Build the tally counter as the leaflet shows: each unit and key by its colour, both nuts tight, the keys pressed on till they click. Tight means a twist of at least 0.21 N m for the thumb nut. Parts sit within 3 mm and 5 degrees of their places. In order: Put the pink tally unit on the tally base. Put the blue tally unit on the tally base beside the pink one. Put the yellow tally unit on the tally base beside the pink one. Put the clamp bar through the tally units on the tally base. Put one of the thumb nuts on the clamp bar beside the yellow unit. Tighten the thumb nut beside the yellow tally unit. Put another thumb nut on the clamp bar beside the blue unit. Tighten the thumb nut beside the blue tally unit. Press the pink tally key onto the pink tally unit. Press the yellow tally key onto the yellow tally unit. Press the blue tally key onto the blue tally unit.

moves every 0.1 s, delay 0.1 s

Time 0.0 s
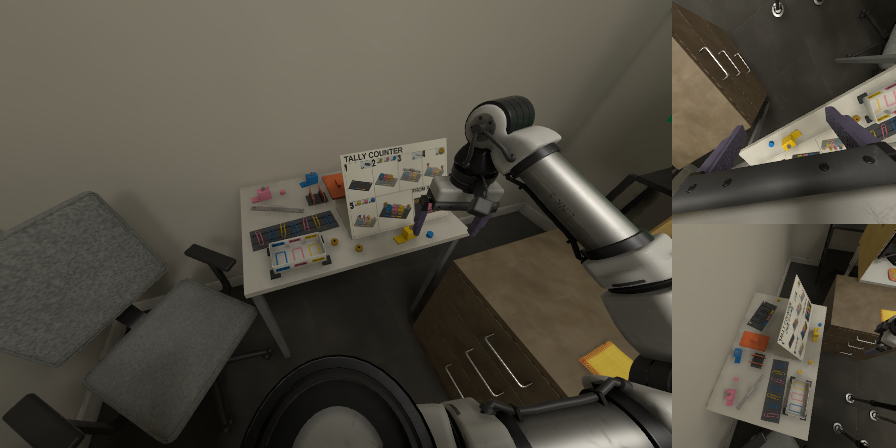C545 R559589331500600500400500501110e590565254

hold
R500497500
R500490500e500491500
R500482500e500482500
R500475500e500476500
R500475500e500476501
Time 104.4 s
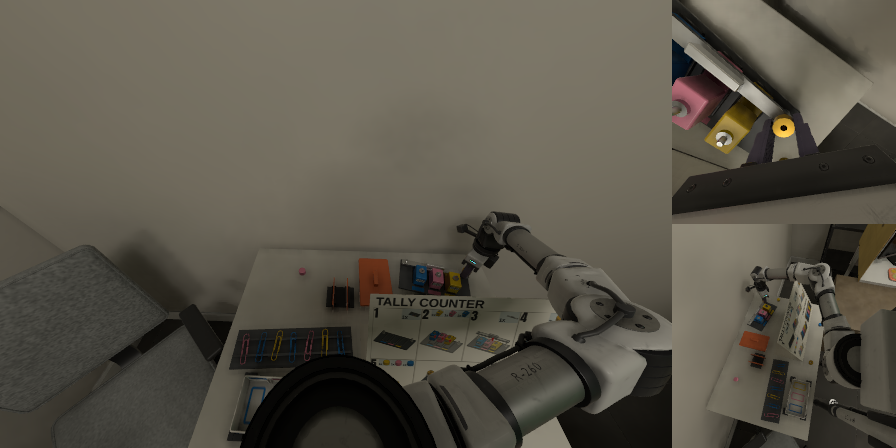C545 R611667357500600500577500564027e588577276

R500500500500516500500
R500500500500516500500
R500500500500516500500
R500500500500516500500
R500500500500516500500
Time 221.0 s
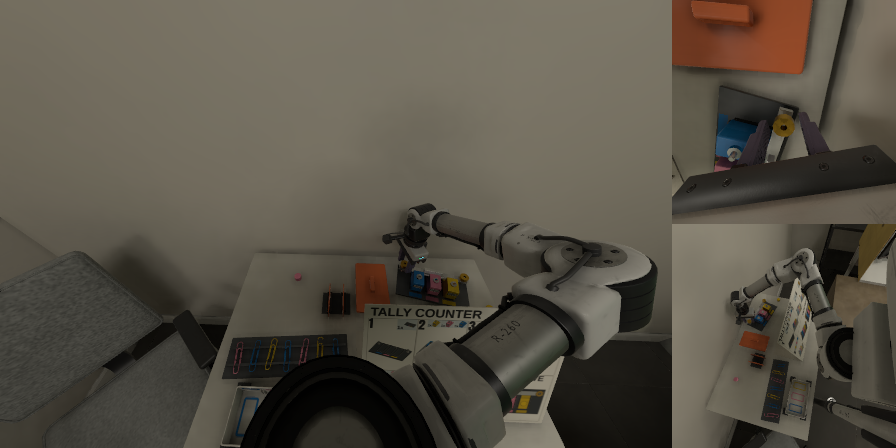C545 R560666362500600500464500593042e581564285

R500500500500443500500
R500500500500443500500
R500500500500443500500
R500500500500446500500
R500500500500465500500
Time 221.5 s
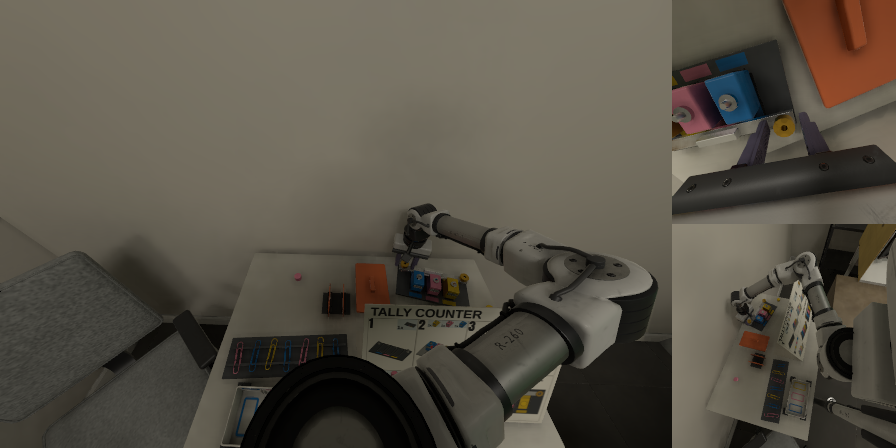C545 R561666362500600500402500518042e582568284

hold
R500500500500498500500
hold
hold
R500500500500501500495
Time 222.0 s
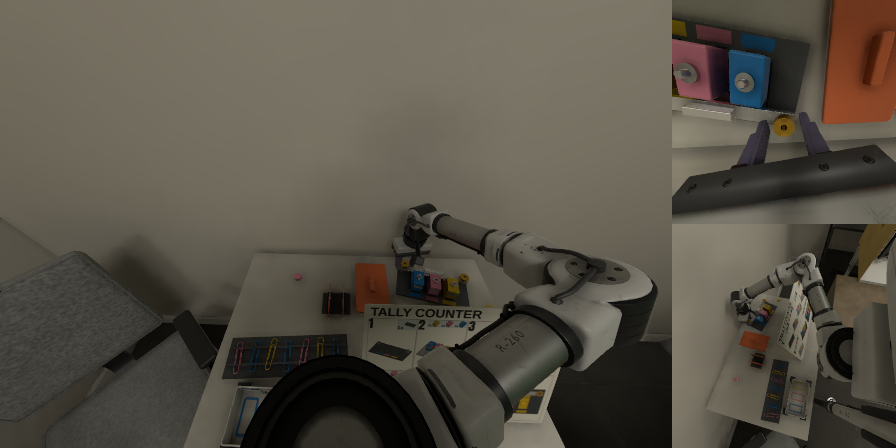C544 R562665363500600500401500487042e584568285

hold
R500500500500500500500
hold
R500500500500500500495
hold
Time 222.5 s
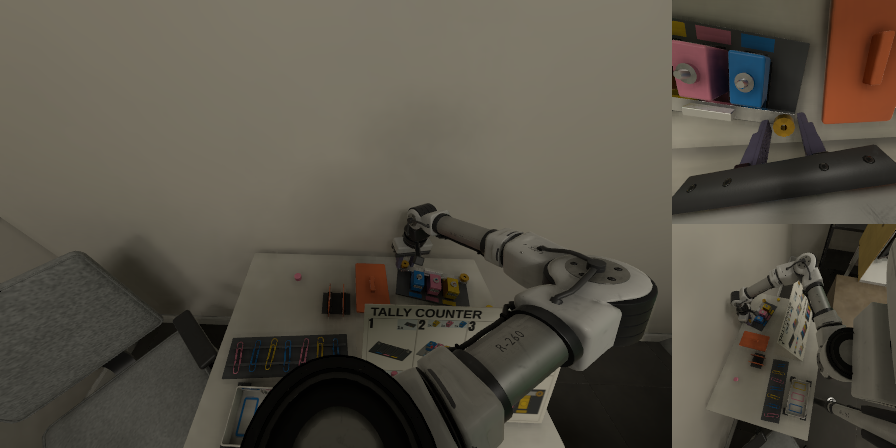C544 R562664363500600500401500487032e584567285

R500500500500500500495
hold
R500500500500500500495
hold
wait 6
R500500500500503500500
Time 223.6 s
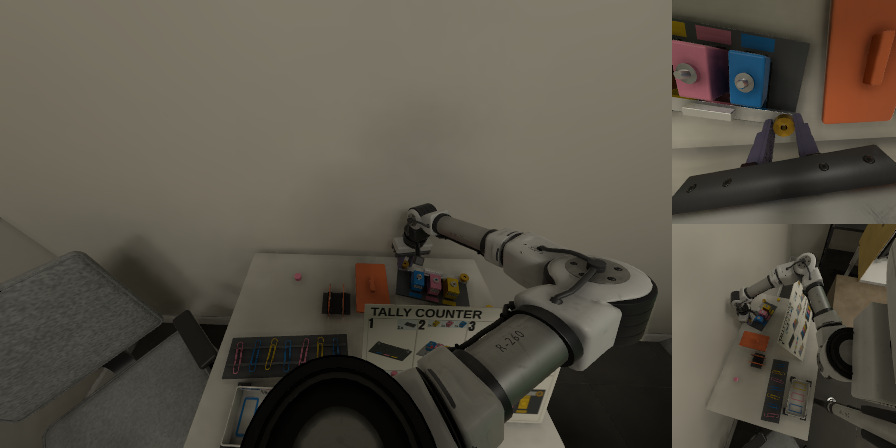C544 R562664363500600500401500487027e584567285

R500500500500509500500
R500500500500515500500
R500500500500517500500
R500500500500516500500
R500500500500516500500
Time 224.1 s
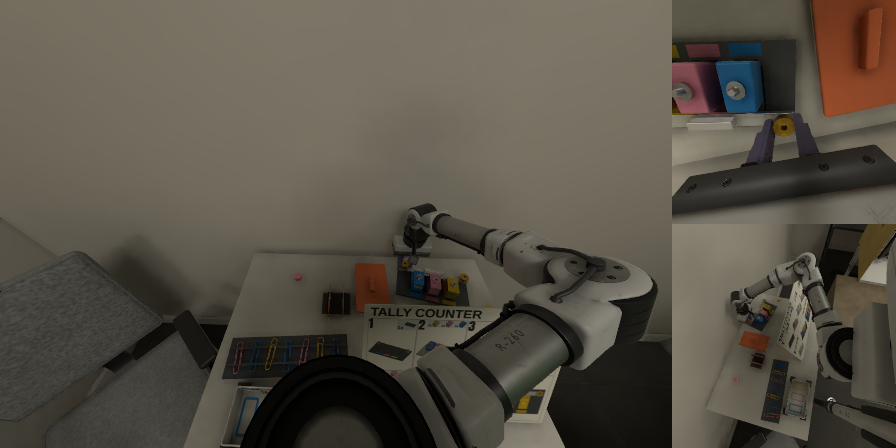C544 R562665363500600500400500508027e584567285

R500500500500516500500
R500500500500516500500
R500500500500516500500
R500500500500516500500
R500500500500516500500
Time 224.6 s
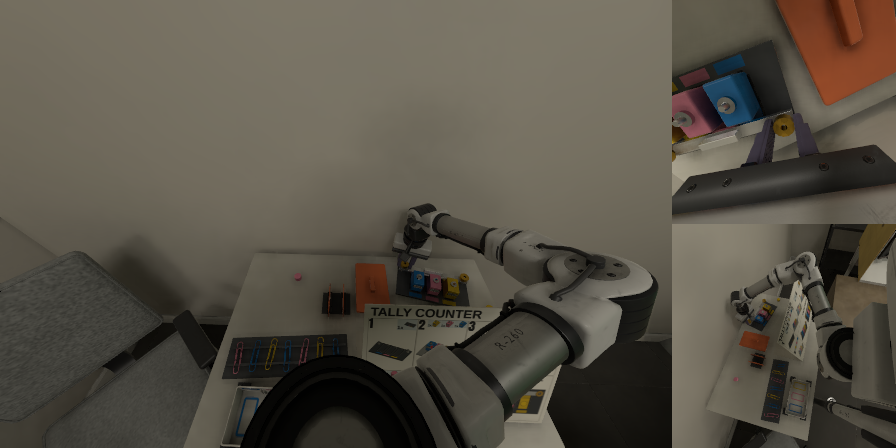C544 R562665363500600500407500536027e584566285

R500500500500516500500
R500500500500516500500
R500500500500516500500
R500500500500516500500
R500500500500516500500
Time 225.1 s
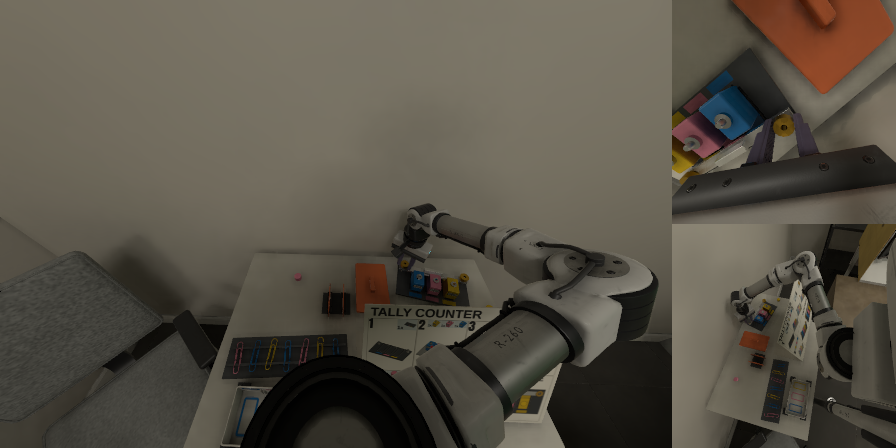C545 R561666362500600500421500561027e582567284

R500500500500516500500
R500500500500516500500
R500500500500512500500
R500500500500506500500
hold
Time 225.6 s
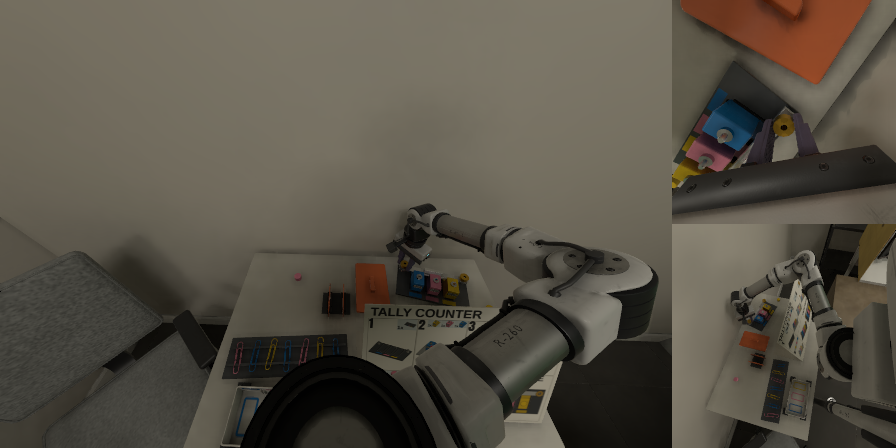C544 R562665363500600500439500579027e583565286

hold
R500500500500503500500
R500500500500516500500
R500500500500531500500
R500500500500539500500
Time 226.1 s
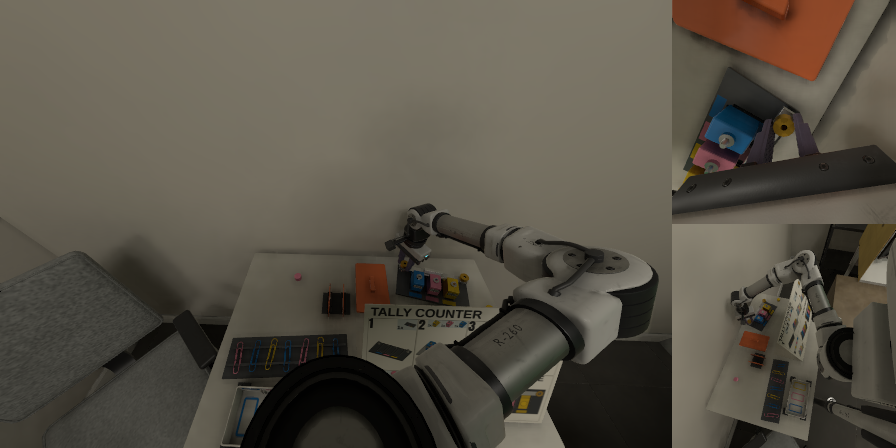C544 R562665363500600500452500588027e583564286

R500500500500540500500
R500500500500540500500
R500500500500541500500
R500500500500541500500
R500500500500540500500
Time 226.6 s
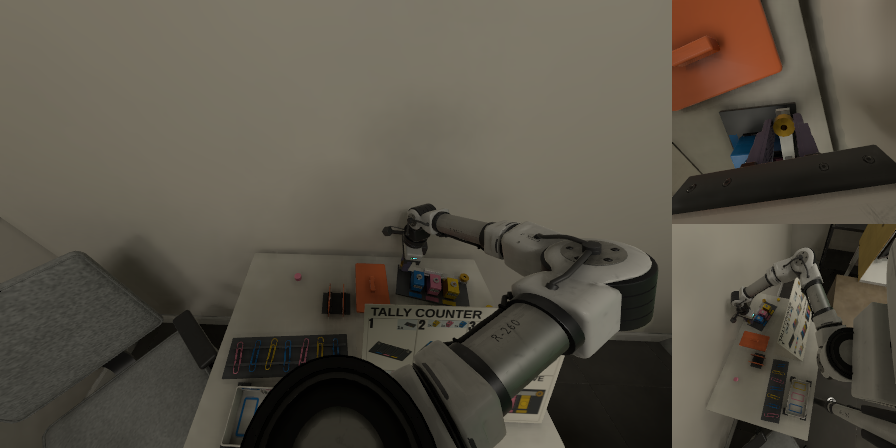C544 R562665364500600500522500597027e582562287

R500500500500540500500
R500500500500540500500
R500500500500541500500
R500500500500500500500
hold
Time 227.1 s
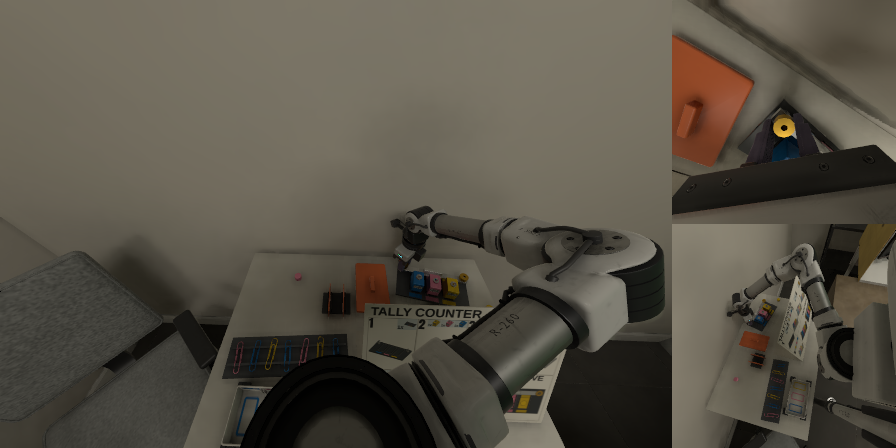C545 R560664364503600505576495565028e579557288

hold
hold
hold
R500500500500500500515
hold
hold
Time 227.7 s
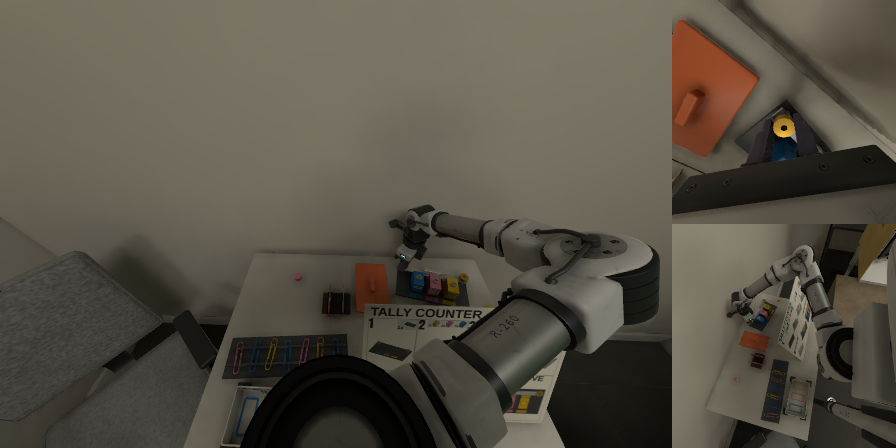C544 R562665363500600501566499575027e582559288

hold
hold
hold
hold
R500500500500495500500
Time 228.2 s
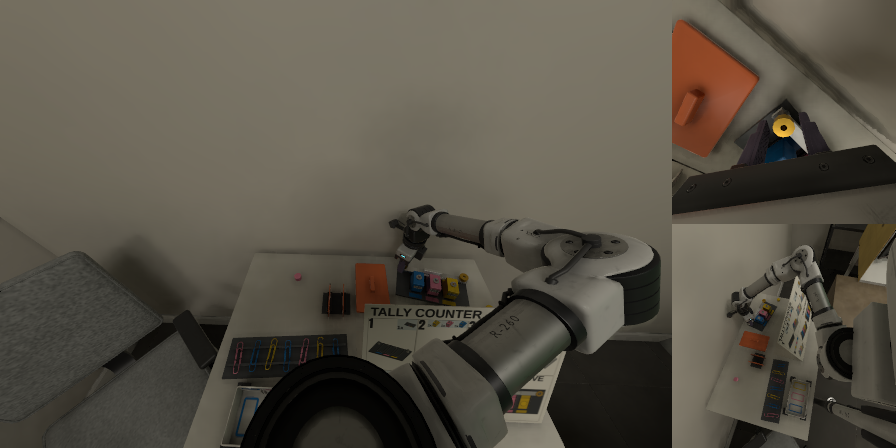C545 R560666362500600501566499575042e580560286

R500500501500474500500
R501501501500454500500
R501501501500444500500
R500500501500442500500
R500499501500447500500
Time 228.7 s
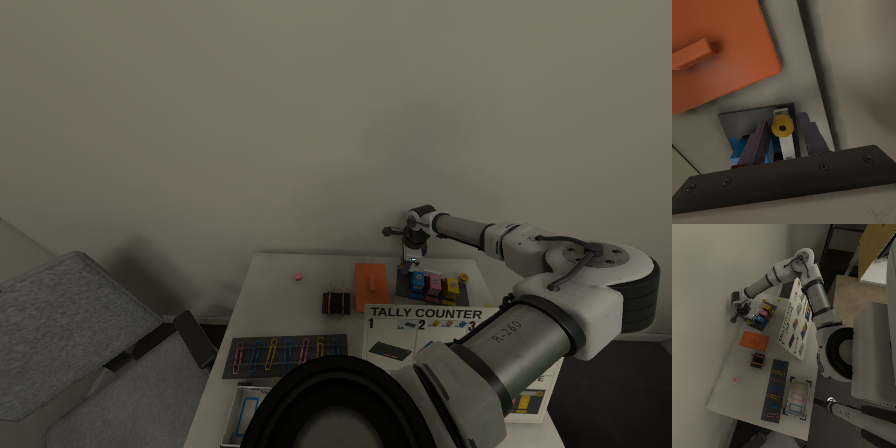C545 R560666362500600501507499600042e581563285

R500500501500467500500
R501500501500487500500
hold
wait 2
R500500500500501500495
hold
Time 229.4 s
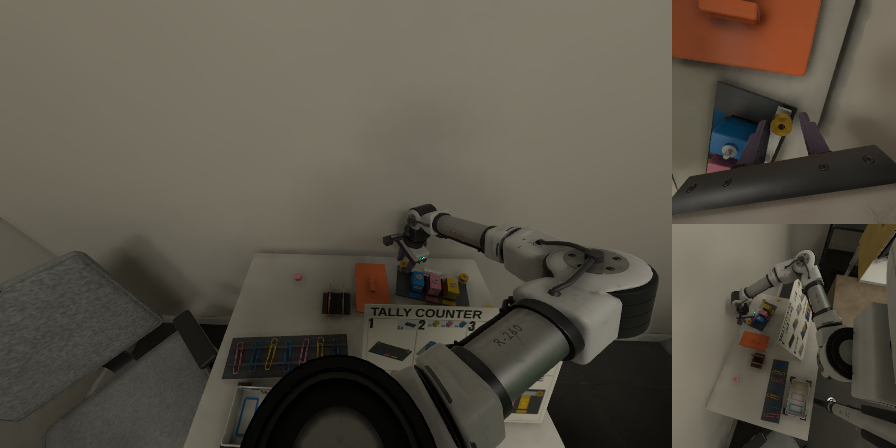C544 R562665364499600501467499594042e583564286

R501500500500500500500
hold
R500500500500500500495
hold
R499500500500500500495
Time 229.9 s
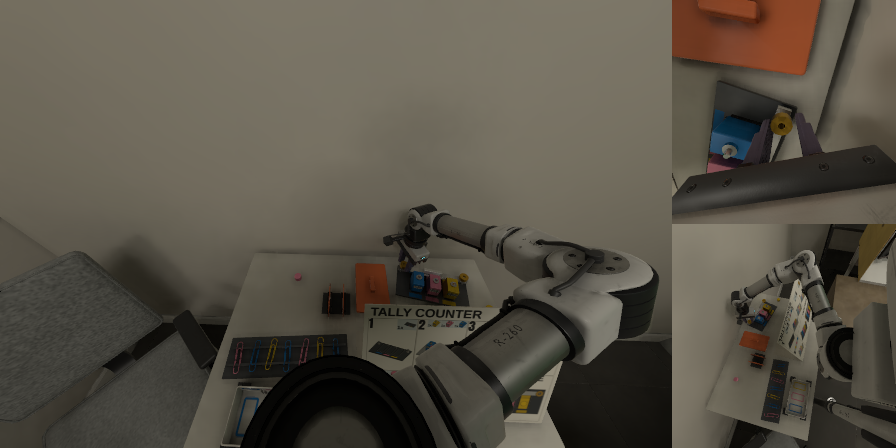C544 R562665364499600501467499595032e583564286

R500500500
R499500501500500500495
hold
R499500501501500500495
hold
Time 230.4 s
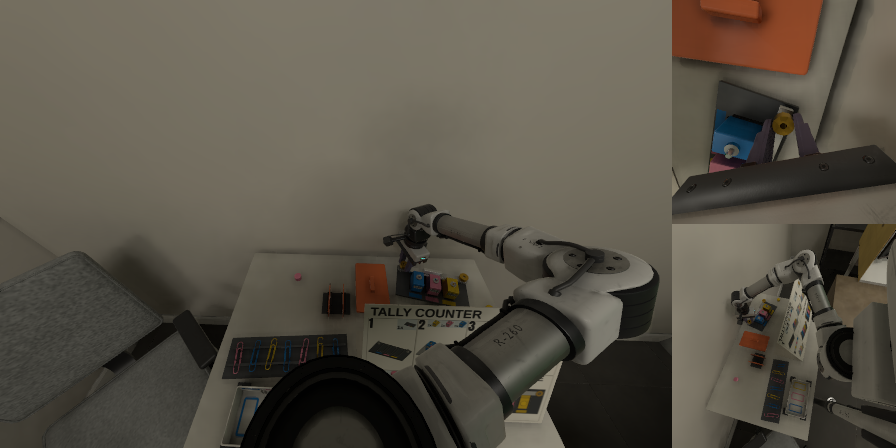C544 R562665363499600500468500595027e583564286

hold
R500500501
hold
hold
R500500501500500500500
hold
R500500500
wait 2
R500500500500501500500
R500500500500505500500
R500500500500509500500
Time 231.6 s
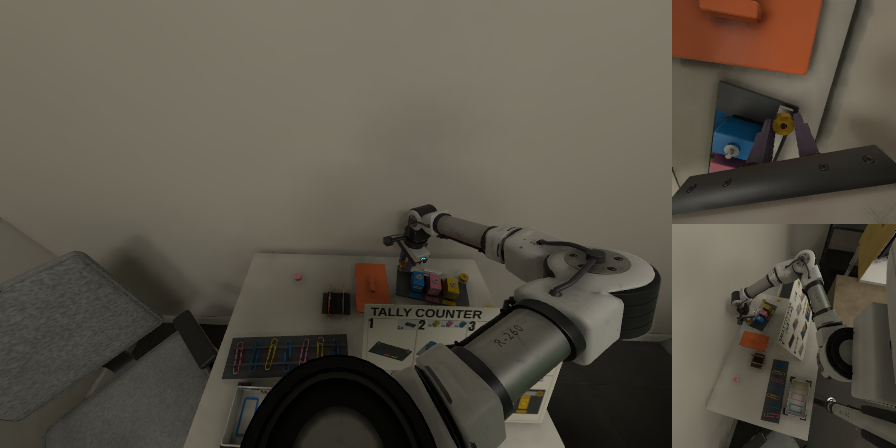C544 R562665363500600500469500595027e583564286

R500500500500511500500
R500500500500511500500
R499500500500511500500
R499500500500511500500
R499500501500511500500
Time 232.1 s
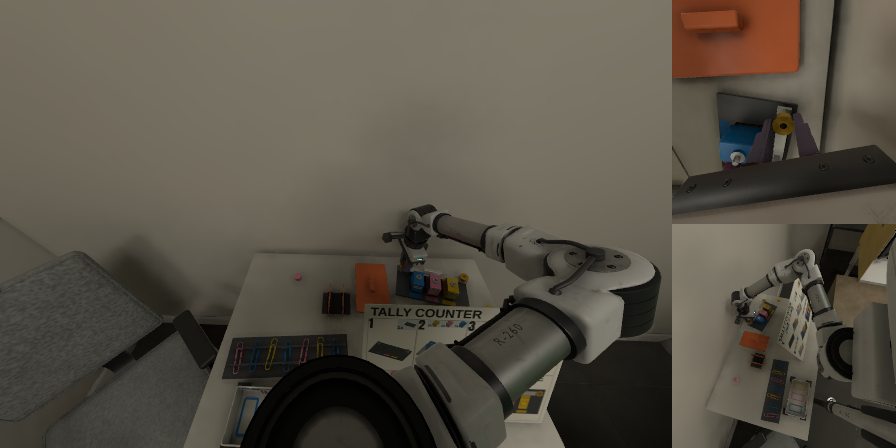C544 R562665363500600500487500599027e583563286

R500500500500511500500
R500500500500512501500
R500500500500512501500
R500500501500509500500
R500500500500506500500
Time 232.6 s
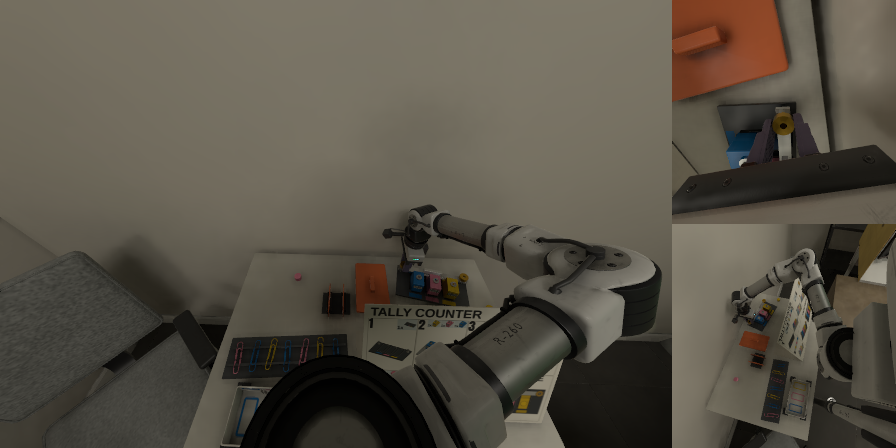C545 R561666362499600500508500600027e581564285

R500500500500505500500
R500500500500504500500
R500500500500504500500
R500500500500507500500
R500500500500510500500
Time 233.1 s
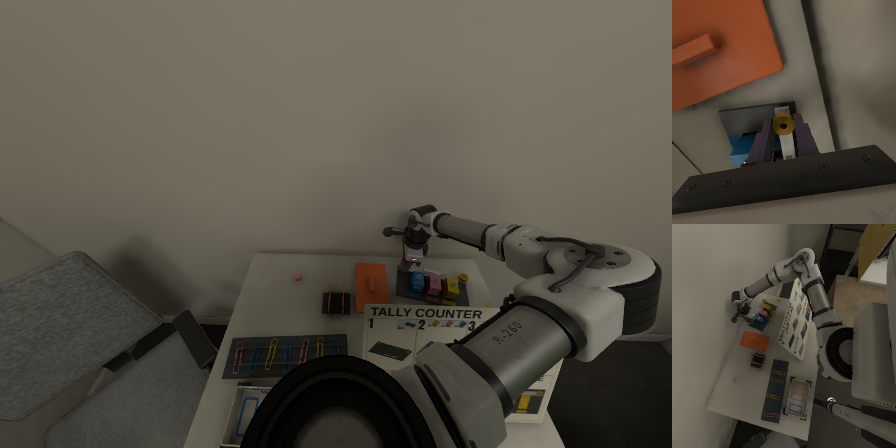C544 R562665363499600500516500599027e583562286

R499500500500511500500
R499500500500511500500
R499500500500511500500
R500500500500511500500
R500500500500511500500
